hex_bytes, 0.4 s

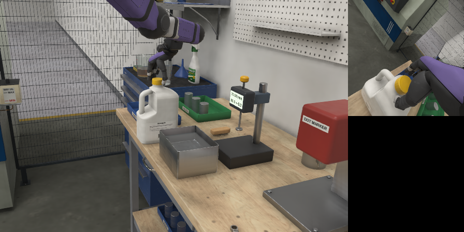R -63 323 1298, 0 100 0, -70 0 71, 70, tips 15 5 122, 21 89 123, 4 90 123, -12 91 120, -28 91 104. Base. Camera 593, 1 35 94, 100 -3 0

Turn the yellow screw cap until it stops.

7F280080E8008008005BE7FF83D7FF8007C07FC8007BE8008007CA8008017CB80D800800800
